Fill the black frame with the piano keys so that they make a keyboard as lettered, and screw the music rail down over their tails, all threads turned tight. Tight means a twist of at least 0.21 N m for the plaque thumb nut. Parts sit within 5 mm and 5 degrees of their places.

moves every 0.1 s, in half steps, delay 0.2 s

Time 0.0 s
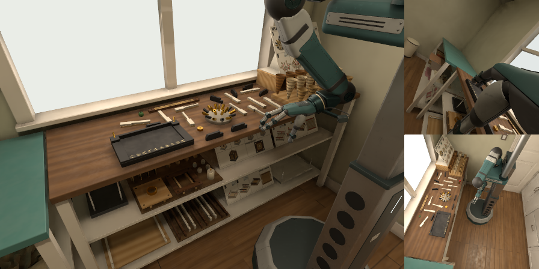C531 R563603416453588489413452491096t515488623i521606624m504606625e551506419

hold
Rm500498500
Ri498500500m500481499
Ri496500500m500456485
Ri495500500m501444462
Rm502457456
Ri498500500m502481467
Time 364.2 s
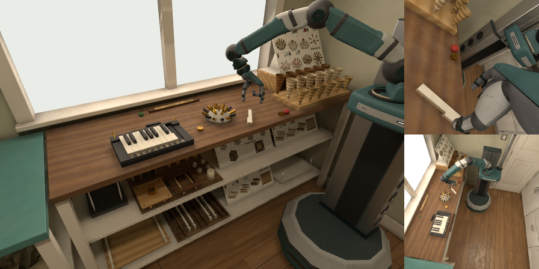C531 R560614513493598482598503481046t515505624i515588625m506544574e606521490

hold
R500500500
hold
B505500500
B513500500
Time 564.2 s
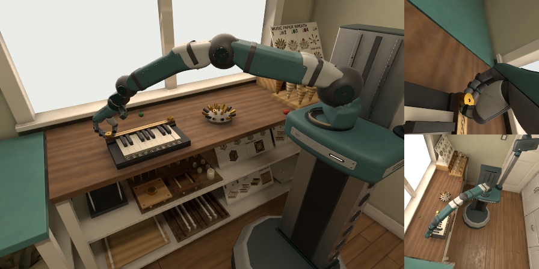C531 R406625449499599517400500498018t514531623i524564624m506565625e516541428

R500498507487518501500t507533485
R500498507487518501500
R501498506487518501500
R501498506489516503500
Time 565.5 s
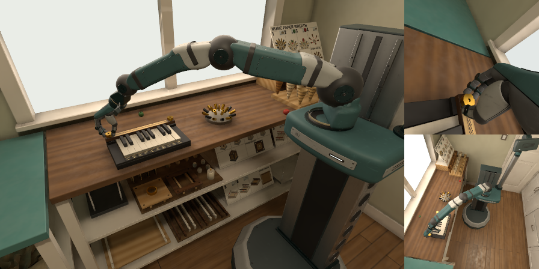C531 R407625449500600501402500521016t512532623i525563625m505564624e516541429

R501496506493510503500
R501496506493512503500t511531485i496484493
R501496506492512502500
R501496506492512502500
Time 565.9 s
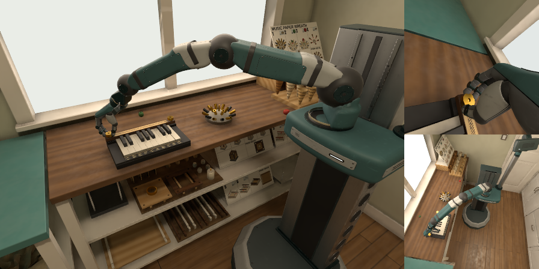C531 R406625450498600496404500528016t511532623i525563625m505564624e516541429

R501496506493510503500
R501496506493510503500
R501496506493512503500
R503496507492512505500t512531485i495483493
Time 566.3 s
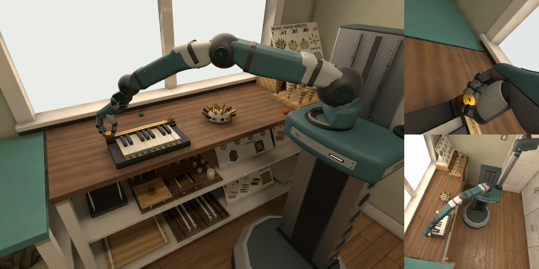C531 R406625450496600491406500535016t512533623i525563624m505564624e517540429

R503496507492512505500
R501496506492512502500
R501498506492512502500
R504498505492512505500
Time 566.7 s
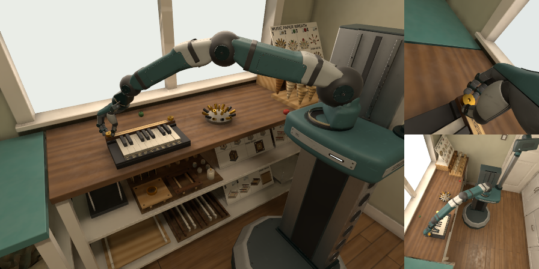C531 R406625450493599486409499542016t512532623i524564625m505564624e517539430

R504498505492512505500t513532485
R504498505492512505500
R504498505492512505500
R504498505492512505500
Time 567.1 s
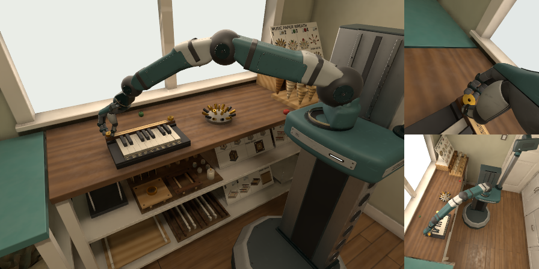C531 R406625450489598482413500549017t513532623i524564625m505564624e517538430

R504498505492510505500
R504498505494508501500
R502498504
hold
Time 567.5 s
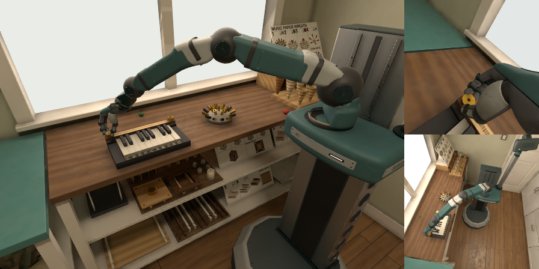C531 R407625450485596478416499555017t515532623i523565625m505563624e518537430

Rm500485493
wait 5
Rt509532485i498480492
hold
hold
R500498500499502502500t505517494i499490497m500492497
R501498498t501500500i499500500m500499500
R501498498497504501500t500498500i499502500m500502500
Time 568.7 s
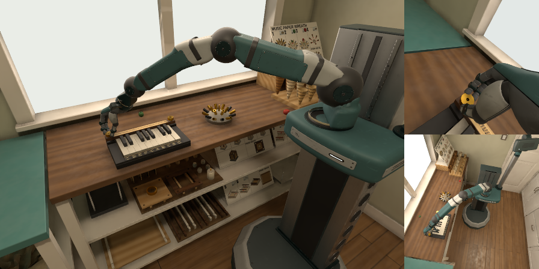C531 R407625450485596478417500555017t515532623i523565625m505563624e518537430

Rt501496500i499504500m500504500
Rt501488500i500511500m500510500
Rt501487500i501512500m501512500
Rt500491501i501506500m501508500
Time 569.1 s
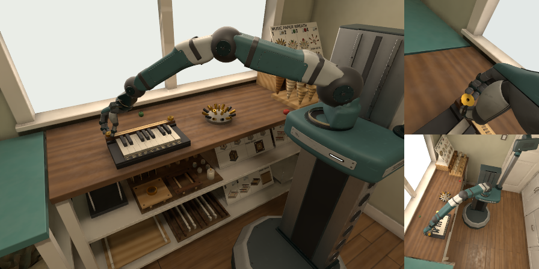C531 R407625450484596477418500557024t515528623i522569625m505567625e518536430

Rt500497501i501500500
R500500500501498498500m500499501
R498500503508488495500
R495500504515478491500i500499500
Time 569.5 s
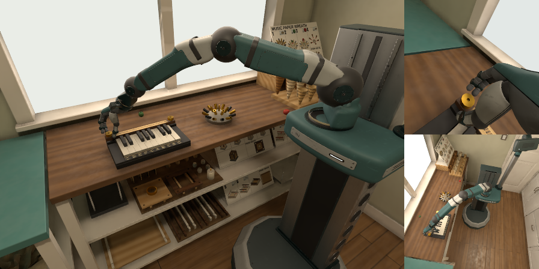C531 R407625450484596477418500557044t515518624i524577625m506576625e518537430

R496500502519474488500
R497498498520472491500
R498498496520472491500
R499498497519472493500
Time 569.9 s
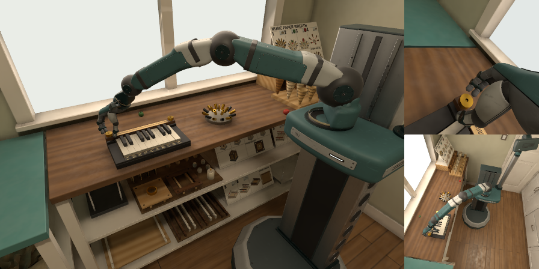C531 R406625451493599486410500543042t515518624i524575625m506575626e517540430

R499500497520472494500
R499500497519472496500
R499500494521472497500
R499500494521472497500
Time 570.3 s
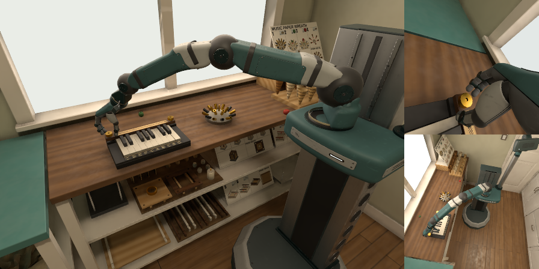C531 R406625451500600500403500522042t515518624i524575625m506575626e516542429

R500500496520472498500
R500500496522472499500
R500500496522472502500
R503500495521474501500t500506500i500495500m500494500
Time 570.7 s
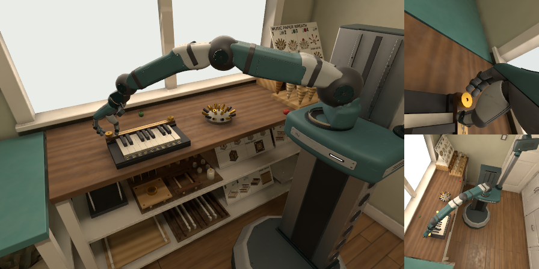C531 R406625451500599516400500501042t515518624i524575625m506575626e516541428

R502500497516480501500t500512500i500489500m500487500
R501500498511488502500t500512500i500489500m500487500
Rt500511500i500488500m500489499
R500500500498502499500t500504500i500501500
